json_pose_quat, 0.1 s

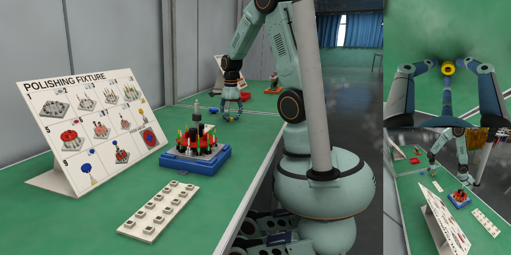R 280 -211 15, 0 0 -100, 3 -100 0, 42, tips 0 -29 147, 25 14 147, -25 14 147. Base. Camera -66 1028 347, 38 -88 -29, -92 -40 0
{"arm": {"position": [0.280, -0.211, 0.015], "rotation": [0.002, 1.000, 0.013, 0.000], "gripper": 0.042, "thumb": [0.000, -0.029, 0.147], "index": [0.025, 0.014, 0.147], "middle": [-0.025, 0.014, 0.147]}, "base": [0.000, 0.000, 0.000]}

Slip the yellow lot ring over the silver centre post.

{"arm": {"position": [0.279, -0.211, 0.014], "gripper": 0.033, "thumb": [0.000, -0.024, 0.147], "index": [0.021, 0.012, 0.147], "middle": [-0.021, 0.011, 0.147]}}
